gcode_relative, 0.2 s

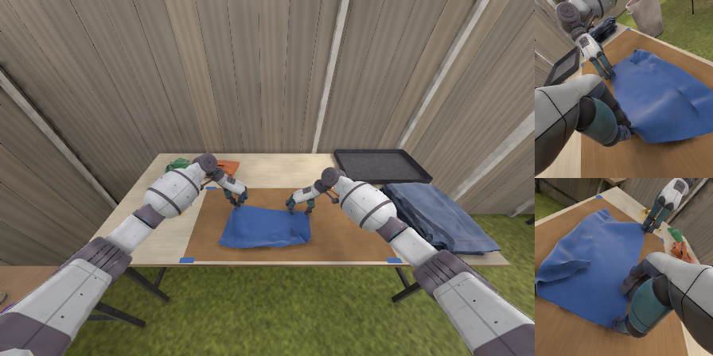R 676 -164 823, 0 2 -100, 10 99 2, 49, tips 21 23 153, 30 93 154, 6 93 154. L 686 145 873, 0 -1 -100, 5 100 -1, 0, tips 18 -45 154, 27 -63 155, 5 -62 155. Base. Head 0 42. Camera 120 0 1550, 74 0 -67, 0 -100 0

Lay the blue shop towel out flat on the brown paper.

T1 G91 G1 X0.1 Y-0.7 Z-5.3 A0.0 B0.0 C0.0 S48.9
